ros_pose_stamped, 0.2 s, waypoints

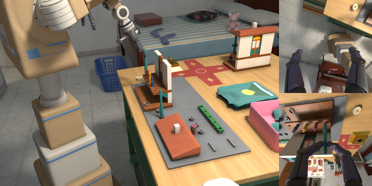R 481 -65 1001, 37 -21 -91, 50 87 0, 5, tips 0 -12 146, 0 10 147. L 358 310 1109, 0 0 -100, 0 -100 0, 126, tips 0 75 146, 0 -74 147. Base. Camera -229 -1121 1457, 47 75 -47, 82 -56 -7
right_pose: {position: {x: 0.4805, y: -0.0646, z: 1.0010}, orientation: {x: 0.251, y: 0.943, z: -0.055, w: 0.210}}
right_gripper: {position: 0.0053}
right_thumb: {thumb_x: 0.0000, thumb_y: -0.0121, thumb_z: 0.1459}
right_index: {index_x: 0.0000, index_y: 0.0098, index_z: 0.1467}
left_pose: {position: {x: 0.3576, y: 0.3097, z: 1.1088}, orientation: {x: 1.000, y: 0.000, z: -0.001, w: 0.001}}
left_gripper: {position: 0.1261}
left_thumb: {thumb_x: 0.0000, thumb_y: 0.0746, thumb_z: 0.1460}
left_index: {index_x: 0.0000, index_y: -0.0741, index_z: 0.1465}
base: {forward: 0.0000, left: 0.0000, turn_left: 0.000}

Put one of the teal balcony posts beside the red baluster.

right_pose: {position: {x: 0.4807, y: -0.0631, z: 1.0006}, orientation: {x: 0.251, y: 0.943, z: -0.052, w: 0.213}}
right_gripper: {position: 0.0000}
right_thumb: {thumb_x: 0.0000, thumb_y: -0.0053, thumb_z: 0.1434}
right_index: {index_x: 0.0000, index_y: -0.0005, index_z: 0.1423}
left_pose: {position: {x: 0.3575, y: 0.3095, z: 1.1088}, orientation: {x: 1.000, y: 0.000, z: 0.000, w: 0.000}}
base: {forward: 0.0001, left: 0.0002, turn_left: 0.000}
